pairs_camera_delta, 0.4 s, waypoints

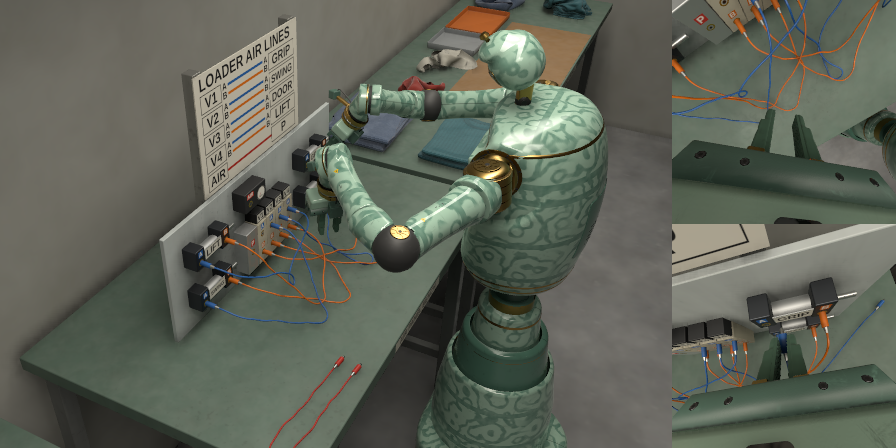R -22 -208 2015, -52 52 68, 45 -51 74, 10. L -18 8 1769, -7 69 72, 95 -18 26, 26. Base. Camera 1234, 1 -82 -57

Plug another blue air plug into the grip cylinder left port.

R: position x=-12 y=+29 z=+2 grip=-4 | L: position x=+0 y=+0 z=+0 | base forward=+0 left=+0 turn_left=+0.0
